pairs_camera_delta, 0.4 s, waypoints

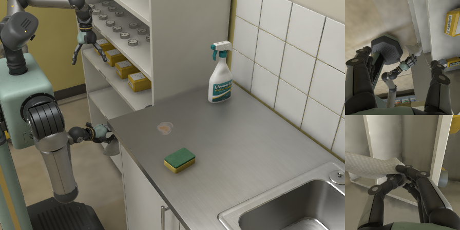R -278 90 2021, 68 0 73, 33 -90 -30, 4, tips 0 -10 145, 23 -5 144, 0 12 149, -23 1 146. L -407 -273 2002, 2 89 46, 100 -5 6, 126, tips 0 76 145, 23 -74 147, 0 -74 147, -23 -74 147. Camera 1875, 0 -82 -58

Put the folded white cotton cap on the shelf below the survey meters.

R: position x=+96 y=-40 z=+111 rotation rx=+8.0 ry=-2.8 rz=-5.4 grip=-4 thumb thumb_x=+0 thumb_y=+12 thumb_z=-5 index index_x=+0 index_y=+0 index_z=+0 middle middle_x=+0 middle_y=-15 middle_z=-6 ring ring_x=+0 ring_y=-5 ring_z=-2 | L: position x=+0 y=+0 z=+0
